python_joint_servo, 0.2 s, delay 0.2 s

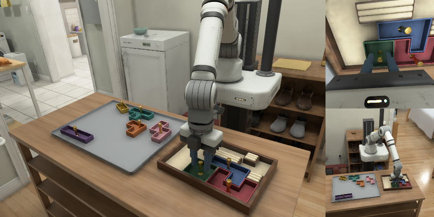R joints -15 46 90 0 44 19, 633 158 910, -1 0 -100, 7 100 0, 32. Torso joints 555. Base. Camera 1131 409 1378, -71 -54 -45, -58 81 -6
arm.servo_j([-0.266, 0.804, 1.579, 0.008, 0.770, 0.335])
arm.gripper.move(0.032)
torso.move(0.555)
base.move(0.000, 0.000, 0.000)

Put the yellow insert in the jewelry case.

arm.servo_j([-0.264, 0.744, 1.580, 0.008, 0.829, 0.334])
